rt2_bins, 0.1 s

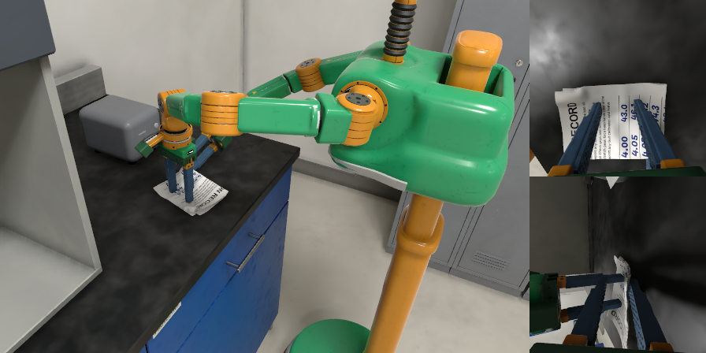R 465 135 38, 19 90 -39, -10 -38 -92, 30. L 436 200 14, 1 -1 -100, 98 -22 1, 45. Camera -62 835 610, 34 -75 -57, -90 -44 4

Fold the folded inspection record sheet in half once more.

0 129 130 128 128 128 128 159 128 128 128 128 128 128 113
